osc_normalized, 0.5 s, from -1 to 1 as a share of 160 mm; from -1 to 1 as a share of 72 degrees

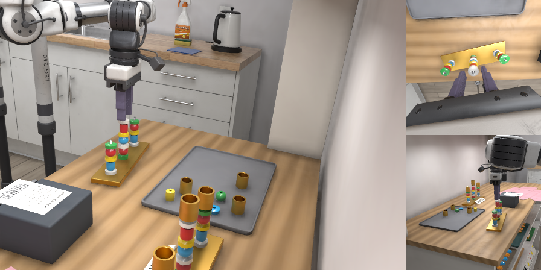R 564 50 139, 0 0 -100, 39 -92 0, 35. Base. Camera 1141 -587 436, -45 81 -37, 85 52 9

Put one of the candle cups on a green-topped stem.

[0.486, -0.056, -0.001, 0.000, 0.000, 0.000, 0.28, 0.000, 0.000, 0.000]
